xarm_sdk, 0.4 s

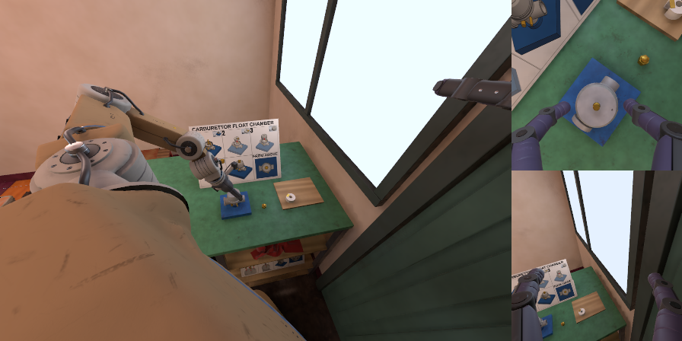R 386 11 594, 74 62 -27, 60 -79 -16, 126, tips 0 -74 146, 0 74 147. L 287 456 102, 37 6 -93, 15 -99 0, 66, tips 0 42 146, 0 -41 146. Base. Head 49 45. Camera 71 64 669, 47 53 -70, 75 -66 0
right.set_servo_cartesian([386.4, 10.9, 593.7, -149.4, -71.8, 7.9])
right.set_gripper_position(850)
right.move_thumb(0.0, -74.4, 146.1)
right.move_index(0.0, 73.6, 146.7)
left.set_servo_cartesian([286.8, 456.3, 102.2, -179.9, -21.8, 8.4])
left.set_gripper_position(446)
left.move_thumb(0.0, 41.8, 146.0)
left.move_index(0.0, -41.0, 146.4)
base.move(0.0, 0.0, 0.0)
head.move(48.8, 44.6)

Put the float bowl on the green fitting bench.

right.set_servo_cartesian([385.7, 10.8, 594.0, -149.2, -71.9, 7.7])
left.set_servo_cartesian([288.4, 456.5, 96.6, -180.2, -22.0, 8.5])
left.set_gripper_position(386)
left.move_thumb(0.0, 36.8, 146.0)
left.move_index(0.0, -36.0, 146.4)
head.move(48.7, 44.6)
